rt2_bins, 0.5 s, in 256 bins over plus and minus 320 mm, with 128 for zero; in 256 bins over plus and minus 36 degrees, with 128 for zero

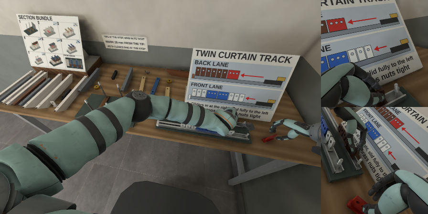R 449 -395 57, 1 10 -99, 90 43 5, 17, tips 12 24 105, 17 54 105, 3 54 105. L 495 -251 47, 8 -59 -80, -99 1 -10, 0, tips 13 -33 104, 18 -46 105, 3 -45 105. Base. Head 12 46. Camera 123 13 548, 61 14 -78, 20 -98 -2

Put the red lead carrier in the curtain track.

0 128 128 125 129 129 131 200 128 128 128 128 128 128 128 128 128 128 133 128 128 128 128 255 128 128 128 128 128 128 128 128 128 128 128 128 128 128
